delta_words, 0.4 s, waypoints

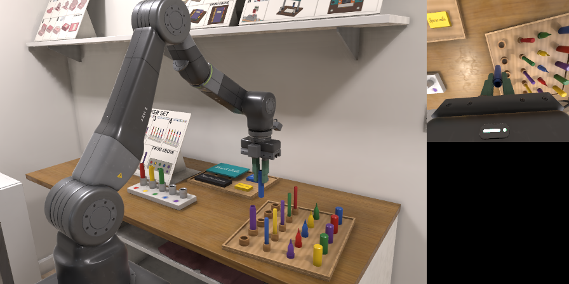R 126 395 988, 0 100 0, 78 0 -63, 17. Base. Camera 529, -1 27 96, 100 4 0

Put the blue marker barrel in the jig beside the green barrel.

R left 128 up 22 away 71 tipaway 0 close 6
